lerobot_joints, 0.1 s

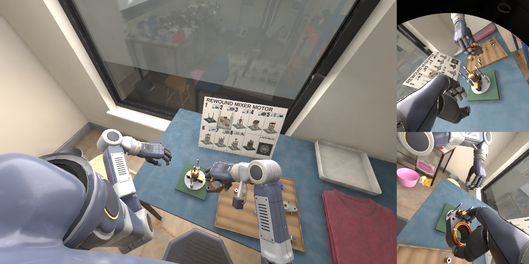R joints -48 8 23 108 26 -91 -48, 343 31 167, 0 0 -100, 20 98 0, 53, tips 15 13 125, 24 81 125, 7 80 125, -10 42 57, -22 41 51. L joints 48 8 -2 99 52 -114 -89, 350 286 154, 10 -18 -98, -46 87 -21, 19, tips 15 -30 125, 21 -64 125, 4 -65 126, -12 -65 122, -28 -67 109. Torso joints 709. Base. Camera 105 27 765, 60 22 -77, 34 -94 0
{"right_j1.pos": -48.2, "right_j2.pos": 8.1, "right_j3.pos": 23.5, "right_j4.pos": 107.8, "right_j5.pos": 25.9, "right_j6.pos": -91.4, "right_j7.pos": -48.1, "right_grip.pos": 55, "right_thumb_x.pos": 14.9, "right_thumb_y.pos": 13.2, "right_thumb_z.pos": 124.6, "right_index_x.pos": 24.1, "right_index_y.pos": 81.4, "right_index_z.pos": 125.4, "right_middle_x.pos": 6.5, "right_middle_y.pos": 80.3, "right_middle_z.pos": 125.5, "right_ring_x.pos": -10.4, "right_ring_y.pos": 42.1, "right_ring_z.pos": 56.5, "right_little_x.pos": -21.6, "right_little_y.pos": 40.9, "right_little_z.pos": 51.4, "left_j1.pos": 48.0, "left_j2.pos": 7.6, "left_j3.pos": -2.0, "left_j4.pos": 99.1, "left_j5.pos": 52.1, "left_j6.pos": -114.1, "left_j7.pos": -89.0, "left_grip.pos": 20, "left_thumb_x.pos": 15.0, "left_thumb_y.pos": -29.9, "left_thumb_z.pos": 124.6, "left_index_x.pos": 21.0, "left_index_y.pos": -64.0, "left_index_z.pos": 125.3, "left_middle_x.pos": 4.1, "left_middle_y.pos": -64.5, "left_middle_z.pos": 125.5, "left_ring_x.pos": -12.4, "left_ring_y.pos": -65.2, "left_ring_z.pos": 121.7, "left_little_x.pos": -27.6, "left_little_y.pos": -67.4, "left_little_z.pos": 109.5, "t1.pos": 708.9, "forward.pos": 0.0, "left.pos": 0.0, "turn_left.pos": 0.0}

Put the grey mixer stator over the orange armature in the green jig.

{"right_j1.pos": -47.0, "right_j2.pos": 16.8, "right_j3.pos": 21.8, "right_j4.pos": 102.9, "right_j5.pos": 26.3, "right_j6.pos": -98.7, "right_j7.pos": -53.8, "right_grip.pos": 40, "right_thumb_x.pos": 17.0, "right_thumb_y.pos": 44.2, "right_thumb_z.pos": 117.5, "right_index_x.pos": 22.6, "right_index_y.pos": 65.1, "right_index_z.pos": 123.1, "right_middle_x.pos": 6.0, "right_middle_y.pos": 63.8, "right_middle_z.pos": 121.3, "right_ring_x.pos": -10.6, "right_ring_y.pos": 42.3, "right_ring_z.pos": 56.3, "right_little_x.pos": -21.1, "right_little_y.pos": 40.9, "right_little_z.pos": 51.3, "left_j1.pos": 48.1, "left_j2.pos": 7.5, "left_j3.pos": -2.0, "left_j4.pos": 99.1, "left_j5.pos": 52.1, "left_j6.pos": -114.1, "left_j7.pos": -89.1, "left_grip.pos": 20, "left_thumb_x.pos": 15.1, "left_thumb_y.pos": -29.5, "left_thumb_z.pos": 124.7, "left_index_x.pos": 21.0, "left_index_y.pos": -64.1, "left_index_z.pos": 125.3, "left_middle_x.pos": 4.1, "left_middle_y.pos": -64.4, "left_middle_z.pos": 126.1, "left_ring_x.pos": -12.5, "left_ring_y.pos": -65.7, "left_ring_z.pos": 121.7, "left_little_x.pos": -27.5, "left_little_y.pos": -67.3, "left_little_z.pos": 109.4, "t1.pos": 709.1, "forward.pos": -0.1, "left.pos": -0.1, "turn_left.pos": 0.0}
